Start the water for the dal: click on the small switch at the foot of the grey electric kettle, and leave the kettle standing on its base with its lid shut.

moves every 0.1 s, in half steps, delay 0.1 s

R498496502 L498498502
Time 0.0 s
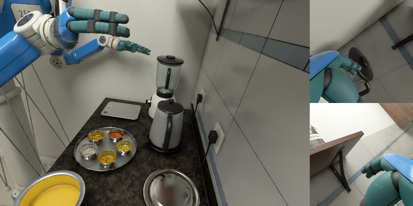C528 R483504336600501510510476403096t515488623i521606624m504606625e374559325 L482539472557497418419476446096t515512623i521394624m504394625e362575505

Rt507504501i500503499m500501500
Rt537526501i501509496m500509499
Rt558557487i503525486m500522495
Rt549581466i505530479m500539483
Rt509587453i504527478m500535479
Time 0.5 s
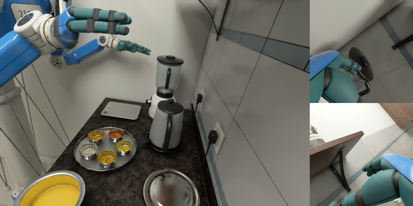C528 R483504336600501510510476403081t565526619i523622617m504623623e374559325 L482539472557497418419476446096t515512623i521394624m504394625e362575505

Rt486561464i503516485
Rt481532479i501506494m500508492
Rt491510494i499500500m500501499
Rt495494505i493474520m500479515
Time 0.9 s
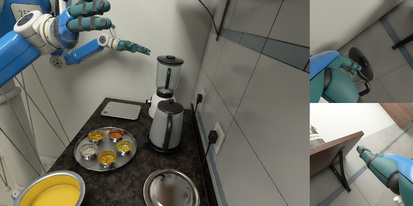C528 R483504336600501510510476403031t562600575i526641600m504652603e374559325 L482539472557497418419476446096t515512623i521394624m504394625e362575505

Rt492479513i491441528m500425519
Rt480465512i493421520m502400484
Rt466459501i498435505m502422454
Rt466458497i500468498m503467455
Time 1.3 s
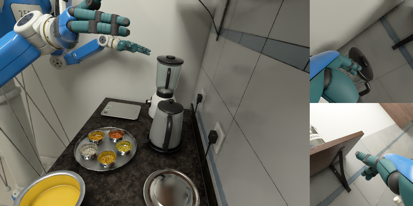C528 R483504336600501510510476403000t557589585i516574629m504559608e374559325 L482539472557497418419476446096t515512623i521394624m504394625e362575505

Rt467456495
Rt469458492i500493499m500499494
Rt472459491
R497508508496498502500t473460491
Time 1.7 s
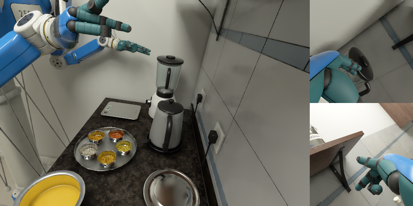C528 R483504336600501510510476403000t550587591i515560627m506544575e374559325 L482539472557497418419476446096t515512623i521394624m504394625e362575505

R496522520490494503500t473460491i501493499
R495538532483490507500t471459491
R494552540477486510500t472460492
R496564548473482512500t473460491i501493499
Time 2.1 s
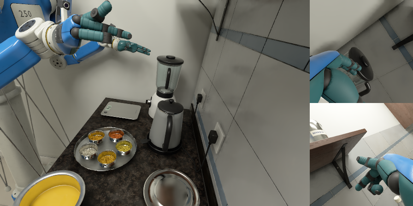C528 R483511341599505515516468406000t551587591i515560628m506543575e368559324 L482539472557497418419476446096t515512623i521394624m504394625e362575505

R497570552471482513500t473460491
R499572556469480513500t472460492
R499574556469480513500t472460491
R499574554471480513500t472460491i501494499
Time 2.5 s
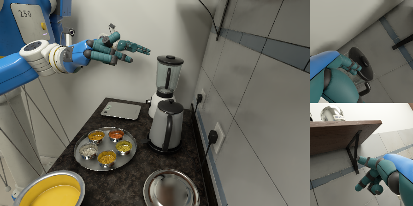C528 R483526352595519525531451418000t551587591i515559627m506543575e361557321 L482539472557497418419476446096t515512623i521394624m504394625e362575505

R499574556469480515500t473460492
R499574556469480515500t472460492e497492492
R499574554469480513500t471459490
R501576554471480513500t472460491
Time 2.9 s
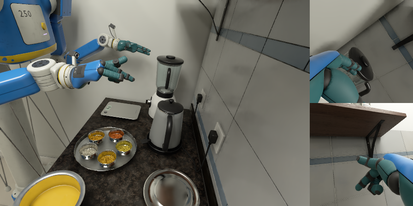C528 R483543363588534531546439436000t551587591i515561628m506543575e360556320 L482539472557497418419476446096t515512623i521394624m504394625e362575505

R503574555469480513500t473461492
R503574555469480513500t472459490
R503576555469480515500t473460491
R503576553470482515500t471459491
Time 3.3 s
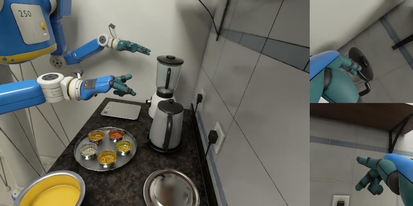C528 R484560375580550534560432458000t551587591i515561628m506543575e365554318 L482539472557497418420476446096t515512623i521394624m504394625e362575505

R505576553469480515500t471459490
R507576553469480513500t473460491
R510576549469480513500t472459490e548502506
R510578549470482515500t472459490
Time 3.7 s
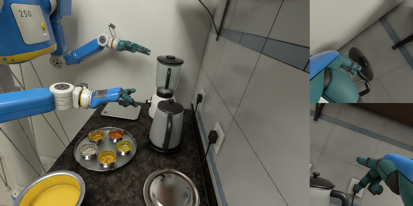C528 R485577386570564531571431483000t551587591i515561628m506543575e374554319 L482539472557497418420476446096t515512623i521394624m504394625e362575505

R512578549470482515500t473461492
R514578547469480513500t471459490
R516580544469480513500t473460491
R519576538471482513500t471459490
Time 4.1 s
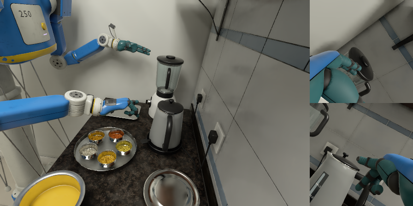C528 R487595395559577524578438508000t551587591i515561628m506543575e387555322 L482539472557497418420476446096t515512623i521394624m504394625e362575505

R519568534475484514500t472459490
R518556524481488510500t473461492
R515544515t472459490
R507528509498498502500t471459490
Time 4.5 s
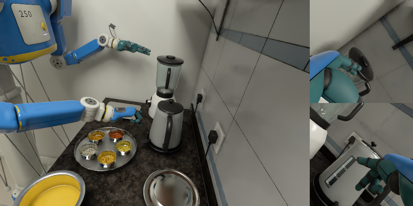C528 R492610401551585516581447525000t551587591i515561628m506543575e396555327 L483539472557497418420476446096t515512623i521394624m504394625e362575505

R502508504t471459490
Rt473460491 L496496500
Rt473460490
Rt473460490
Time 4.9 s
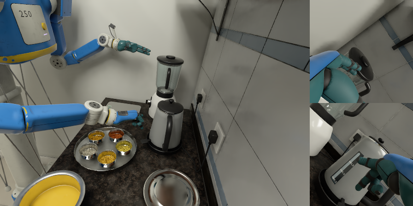C528 R492612402551585516581447526000t551587591i515561628m506543575e397555328 L482539472557497418419476446096t515512623i521394624m504394625e362575505

Rt471459490
Rt473460492
R498496500t473460491
R496494500t472459490
Rt472460492
R498496500t473460492
Rt471458490
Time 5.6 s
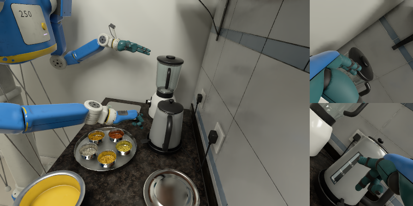C528 R492612401551585516581447525000t551587591i515561628m506543575e397555328 L482539472557497418419476446096t515512623i521394624m504394625e362575505

Rt472460492
R500500500t473460491
R506510497t471459490
R513524493t473460492
R517538491t471458490e493522528
R515546491t473461491
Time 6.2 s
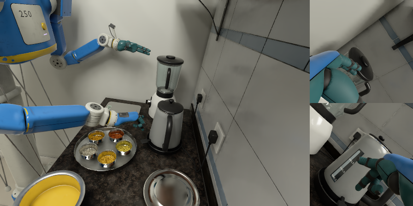C528 R494615400551585516581447525000t551587591i515561628m506543575e397558331 L482539472557497418419476446096t515512623i521394624m504394625e362575505

R509544493t473460491
R502536496t471459490
R500530500t473460492
R498524500t471458490
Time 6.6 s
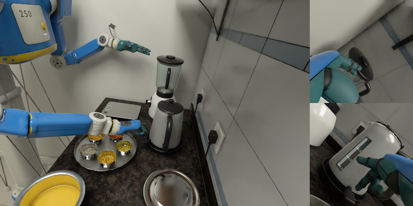C528 R497625399551585516581447526000t551587591i515561628m506543575e395562337 L482539472557497418419476446096t515512623i521394624m504394625e362575505

R498520500t473461491
R498516500t473460491
Rt471459490i501492498
R500500500t473460492
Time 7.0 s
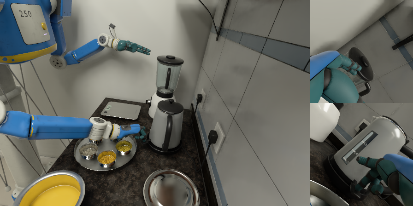C528 R496629399551585516581447526000t551587591i515560628m506543575e393564340 L482539472557497418419476446096t515512623i521394624m504394625e362575505

Rt471458490i501493499
Rt473461491i501496499
Rt473460491i501495499
R496484500t471459490i501494499
